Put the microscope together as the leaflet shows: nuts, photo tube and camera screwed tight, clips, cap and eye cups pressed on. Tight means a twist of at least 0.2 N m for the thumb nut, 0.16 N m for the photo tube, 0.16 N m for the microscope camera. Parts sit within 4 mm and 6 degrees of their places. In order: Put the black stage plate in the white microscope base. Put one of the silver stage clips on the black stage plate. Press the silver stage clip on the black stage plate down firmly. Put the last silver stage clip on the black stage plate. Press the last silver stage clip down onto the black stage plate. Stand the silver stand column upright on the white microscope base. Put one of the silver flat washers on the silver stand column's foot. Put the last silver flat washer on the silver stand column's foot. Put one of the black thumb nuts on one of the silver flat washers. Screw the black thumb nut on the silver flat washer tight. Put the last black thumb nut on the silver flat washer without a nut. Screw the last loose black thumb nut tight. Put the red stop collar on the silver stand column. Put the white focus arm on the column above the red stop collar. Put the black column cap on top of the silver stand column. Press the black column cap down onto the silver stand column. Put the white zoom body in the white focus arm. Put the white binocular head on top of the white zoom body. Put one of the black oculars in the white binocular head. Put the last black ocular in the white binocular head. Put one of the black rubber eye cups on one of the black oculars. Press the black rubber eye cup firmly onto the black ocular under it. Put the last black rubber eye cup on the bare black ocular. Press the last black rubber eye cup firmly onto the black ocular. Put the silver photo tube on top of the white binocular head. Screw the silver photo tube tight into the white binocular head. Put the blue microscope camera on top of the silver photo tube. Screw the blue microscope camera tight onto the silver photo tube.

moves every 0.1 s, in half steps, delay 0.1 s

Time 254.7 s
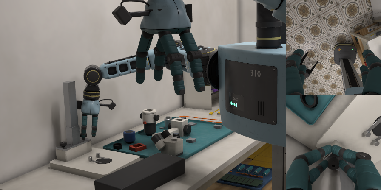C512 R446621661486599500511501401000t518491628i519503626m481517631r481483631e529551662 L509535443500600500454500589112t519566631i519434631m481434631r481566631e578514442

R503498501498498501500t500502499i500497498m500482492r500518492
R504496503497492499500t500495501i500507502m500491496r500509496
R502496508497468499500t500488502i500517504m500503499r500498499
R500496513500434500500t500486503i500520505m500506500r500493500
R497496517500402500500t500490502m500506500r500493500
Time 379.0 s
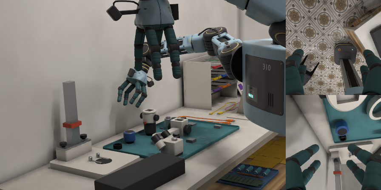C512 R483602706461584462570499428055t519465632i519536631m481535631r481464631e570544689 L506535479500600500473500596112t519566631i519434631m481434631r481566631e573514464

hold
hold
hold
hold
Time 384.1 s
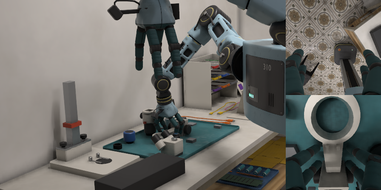C512 R523634701514597519420500560050t519467631i519533631m481533631r481467631e567525683 L506535479500600500473500596112t519566631i519434631m481434631r481566631e573514464

Rt500505500i500495500r500505500
Rt500505500i500495500m500495500r500505500
Rt500505500i500495500m500495500r500505500
Rt500505500i500495500r500505500
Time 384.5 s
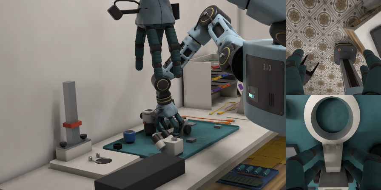C512 R523634701514597519420500560037t519474631i519527631m481528631r481473631e567525683 L506535479500600500473500596112t519566631i519434631m481434631r481566631e573514464

Rt500505500i500495500m500496500r500505500
Rt500499500i500495500m500496500r500505500
Rt500499500i500498500m500496500r500505500
Ri500500499m500496500r500499500
Rt500507498i500490497m500492498r500509497
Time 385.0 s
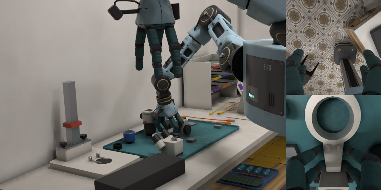C512 R523634701514597519420500560031t519476631i519523631m481523631r481477632e567525683 L506535479500600500473500596112t519566631i519434631m481434631r481566631e573514464

Rt500518494i500474490m500476491r500526490
Rt500527488i500462480m500463480r500539479
Rt500528487i500460477m500461477r500541476
Rt500527487
Rt500526488i500460476
R502494499
R502480499
R502462499
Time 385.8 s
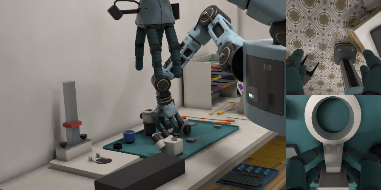C512 R523634701514597519420500560025t519479630i519521631m481521631r481479631e567525683 L506535479500600500473500596112t519566631i519434631m481434631r481566631e573514464

R500448497
R502444496
R502454496
hold
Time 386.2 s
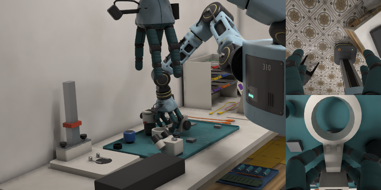C512 R523628701514597518420500560025t519479630i519521631m481521631r481479631e570521682 L506535479500600500473500596112t519566631i519434631m481434631r481566631e573514464

hold
hold
L503500498
hold
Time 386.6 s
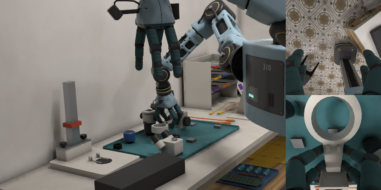C512 R523625701514597518420500560025t519479630i519521631m481521631r481479631e572520681 L506535479500600500473500596112t519566631i519434631m481434631r481566631e573514464

Re508510507
Re522528515
Re536544523
Re543556525
